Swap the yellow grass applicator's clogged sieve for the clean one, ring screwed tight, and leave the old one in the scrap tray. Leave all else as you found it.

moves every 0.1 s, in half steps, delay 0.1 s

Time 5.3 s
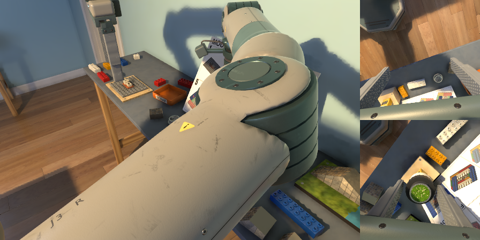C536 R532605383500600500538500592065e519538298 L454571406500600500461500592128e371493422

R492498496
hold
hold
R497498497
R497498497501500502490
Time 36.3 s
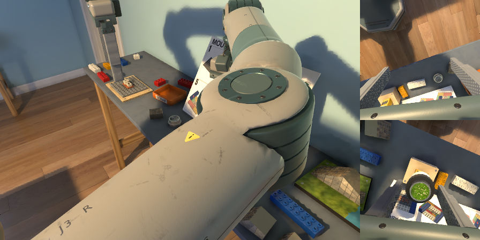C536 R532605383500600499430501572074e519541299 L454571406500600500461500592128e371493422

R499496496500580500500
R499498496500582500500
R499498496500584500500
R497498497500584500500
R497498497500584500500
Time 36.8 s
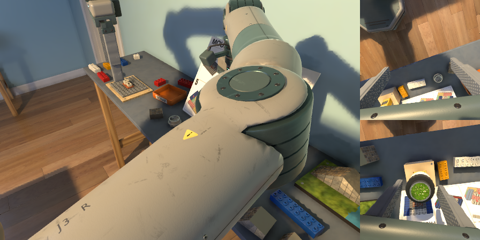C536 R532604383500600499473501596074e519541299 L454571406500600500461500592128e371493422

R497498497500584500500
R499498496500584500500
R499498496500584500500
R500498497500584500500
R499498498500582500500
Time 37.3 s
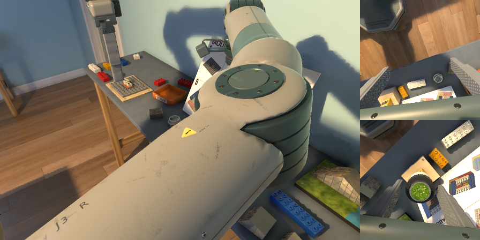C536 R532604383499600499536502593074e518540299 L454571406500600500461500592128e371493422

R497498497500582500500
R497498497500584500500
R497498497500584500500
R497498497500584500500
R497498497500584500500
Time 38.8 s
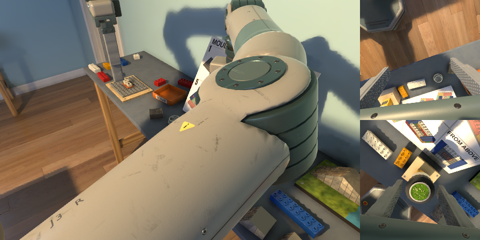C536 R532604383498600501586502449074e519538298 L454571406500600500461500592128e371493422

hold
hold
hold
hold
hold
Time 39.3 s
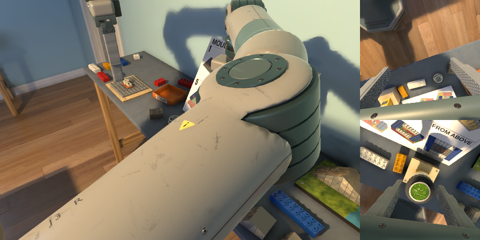C536 R532604383498600501576502436074e519537298 L454571406500600500461500592128e371493422

R500498497
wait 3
R497498497500500500495
hold
R497496497500500500495
hold
R499496498500500500495
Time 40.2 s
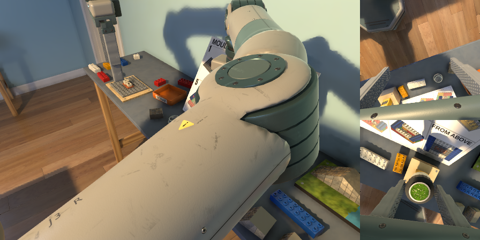C536 R532604383498600501576502436064e519537298 L454571406500600500461500592128e371493422

hold
R497498497500500500495
hold
hold
hold
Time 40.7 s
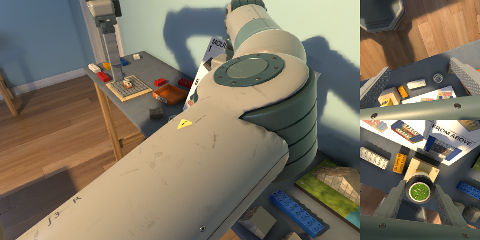C536 R532604383498600501576502435059e519537298 L454571406500600500461500592128e371493422

hold
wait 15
R499498496500490500500
R499498496500466500500
R499498496500444500500
R499498496500428500500
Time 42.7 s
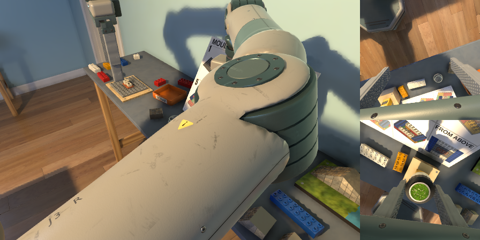C536 R532604383498600501582502443059e519537298 L454571406500600500461500592128e371493422

R499498496500420500500
R499498496500418500500
R499498496502416499500
R499498496502416499500
R499498496502416499500
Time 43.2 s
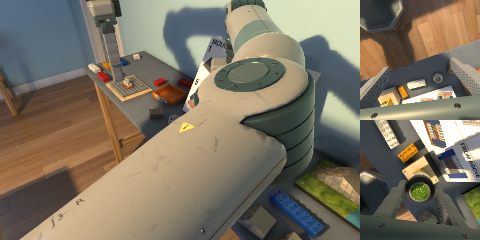C536 R532604383498600500600502501059e519539298 L454571406500600500461500592128e371493422

R499498496500426500500
R497498497500450500500
hold
hold
hold
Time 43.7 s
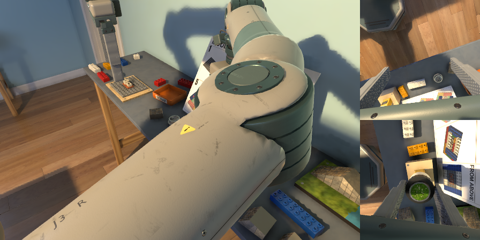C536 R532604383498600499594502533059e519539299 L454571406500600500461500592128e371493422

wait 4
R499496496
hold
R497494497
hold
hold
R497498497
hold
hold
hold
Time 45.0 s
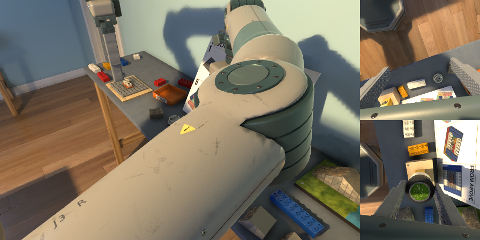C536 R532604383498600499594502533059e518539299 L454571406500600500461500592128e371493422

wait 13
R499498496500500500515
hold
hold
hold
R497498497
hold
hold
hold
hold
hold
hold
R499498496500500500495
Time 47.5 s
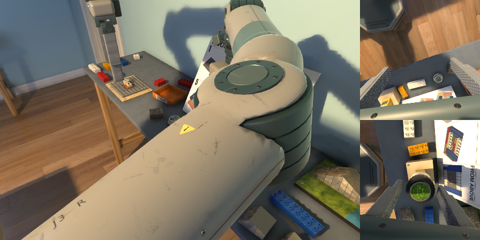C536 R532604383498600499594502533074e518539299 L454571406500600500461500592128e371493422

hold
R499498496500500500495
hold
R499496496500500500495
hold
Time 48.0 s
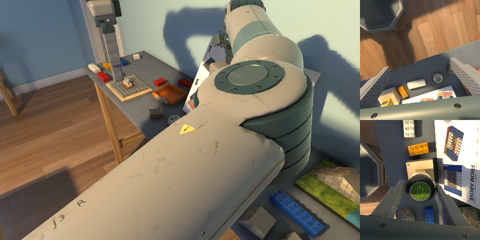C536 R532604383498600499594502533059e518539299 L454571406500600500461500592128e371493422

R497496497502500499495
hold
hold
hold
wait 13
R499498498500494500500
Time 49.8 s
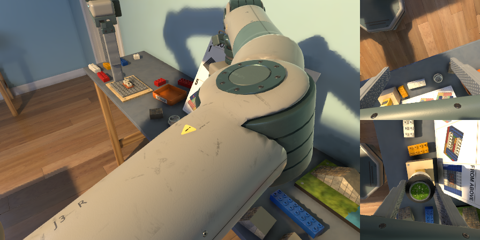C536 R532604383499600499594501533059e519539298 L454571406500600500461500592128e371493422

R499496498501482502500
R497496497501470502500
R497496497501462502500
R499498496501460502500
R499496496501458502500
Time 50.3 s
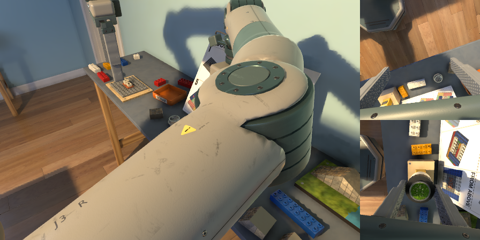C536 R532604383498600499586502550059e519540299 L454571406500600500461500592128e371493422

R497496497502458499500
R497496497502458499500
R497496497502458499500
R497496497501458502500
R497496497501458502500
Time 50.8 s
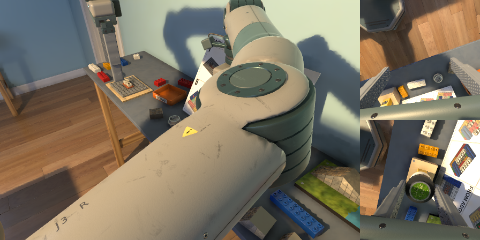C536 R532604383499600499568501573059e519540299 L454571406500600500461500592128e371493422

R497496497501458502500
R497496497501458502500
R497496497501458502500
R497496497501460502500
R497496497503460500500
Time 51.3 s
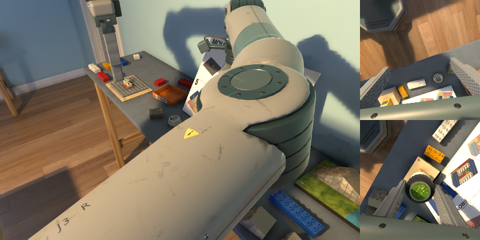C536 R532604383498600499547502588059e519540299 L454571406500600500461500592128e371493422

R499496498502458499500
R499496498502458499500
R499496498501464502500
R499498498503476500500
hold
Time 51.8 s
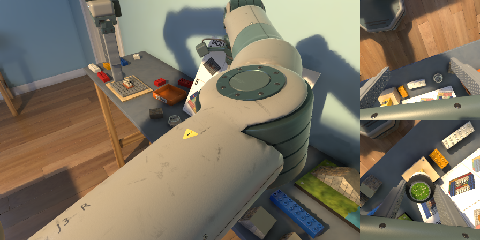C536 R532604383499600499522502598059e518541299 L454571406500600500461500592128e371493422

hold
hold
hold
R499498498503488500500
R499496498503464500500
R499496498503440500500
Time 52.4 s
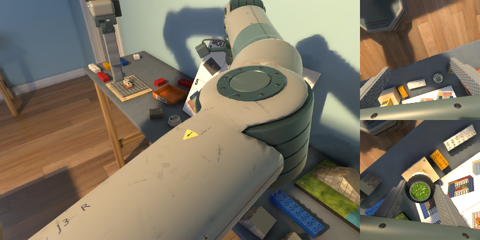C536 R532604383499600499515502599059e518541299 L454571406500600500461500592128e371493422

R499496498503426500500
R499496498504420502500
R499496498504418502500
R499496498504416502500
R497496500504416502500
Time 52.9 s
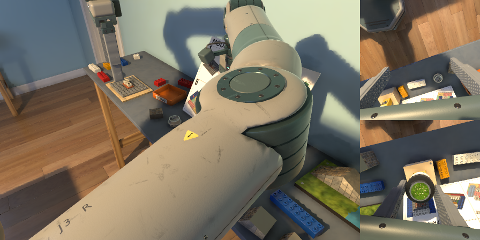C536 R532604382499600498465501594059e518541299 L454571406500600500461500592128e371493422

R497498497504416502500
R497498497504428502500
R497498497503452503500
hold
hold
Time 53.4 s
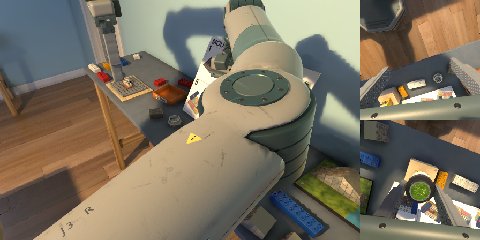C536 R532604382499600499425500567059e519542299 L454571406500600500461500592128e371493422

hold
hold
hold
R497498497500500500500
R497496497
hold
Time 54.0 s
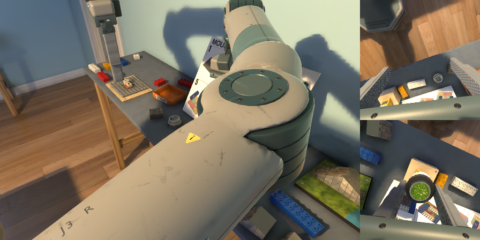C536 R532604382500600498424501565059e519542299 L454571406500600500461500592128e371493422

hold
R499494496
hold
R499498496
hold
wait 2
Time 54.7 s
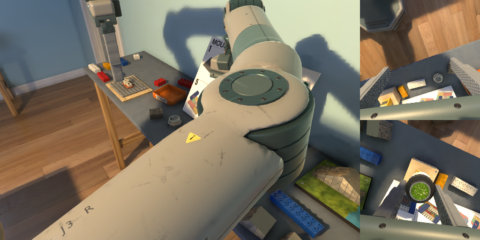C536 R532604382499600498424501565059e519542299 L454571406500600500461500592128e371493422

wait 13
R499498496500500500515
hold
hold
hold
hold
hold
hold
hold
hold
hold
hold
R497498497500512500500
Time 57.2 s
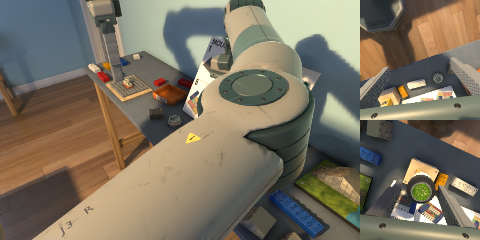C536 R532604382499600498424501565074e519542299 L454571406500600500461500592128e371493422

R499498498500536500500
R497498500500560500500
R499498498499574498500
R499496498499580498500
R497496497499582498500
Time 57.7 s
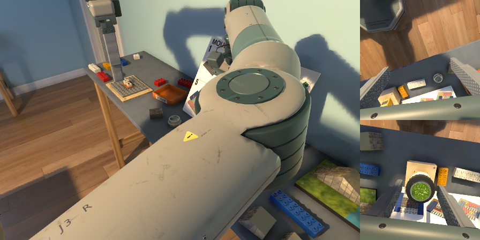C536 R532604383499600498453501588074e518542300 L454571406500600500461500592128e371493422

R497498497500584500500
R499498496500584500500
R500498497500584500500
R500498497499584498500
R497498497499584498500
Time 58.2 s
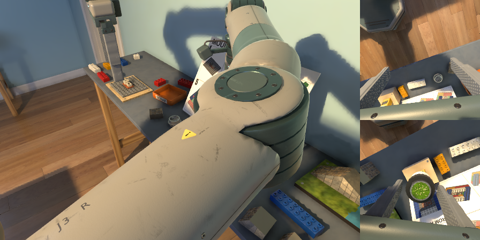C536 R532604383498600498509502600074e518541300 L454571406500600500461500592128e371493422

R497498497499584498500
R497496497500584500500
R497496497500582500500
R497498497500582500500
R497498497499584498500
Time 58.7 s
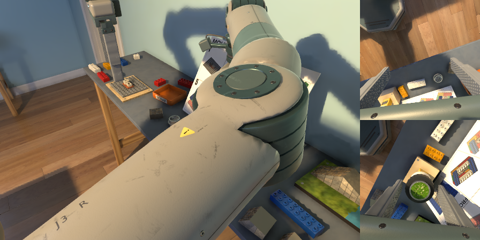C536 R532604383497600499562503578074e518541300 L454571406500600500461500592128e371493422

R499498496499584498500
R499498496500584500500
R499498496500584500500
R497498497500584500500
R497498497500584500500
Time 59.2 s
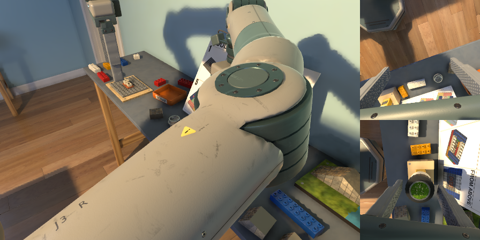C536 R532604383497600499595503531074e518540299 L454571406500600500461500592128e371493422

R497498500499584498500
R499498498499584498500
R499498498499582498500
R500498497500582500500
R499498496500584500500
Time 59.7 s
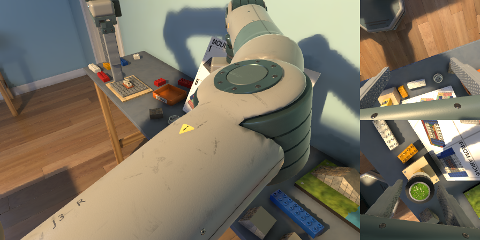C536 R532604383498600500597502474074e518539299 L454571406500600500461500592128e371493422

R497496497500584500500
R497496497500572500500
R497496497500548500500
hold
hold
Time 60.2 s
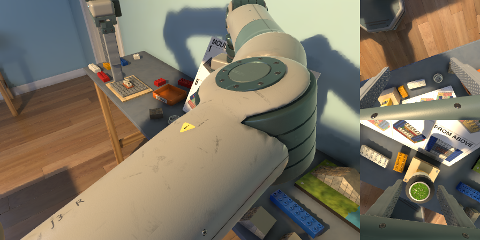C536 R532604383498600501577502436074e519538298 L454571406500600500461500592128e371493422

hold
hold
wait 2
R500498497500500500495
hold
R497498497500500500495
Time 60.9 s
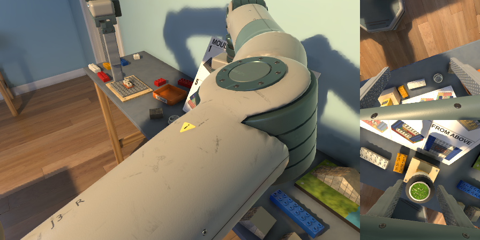C536 R532604383498600501576502435069e519538298 L454571406500600500461500592128e371493422

R497498497
R497498497500500500495
hold
R497498497500500500495
hold
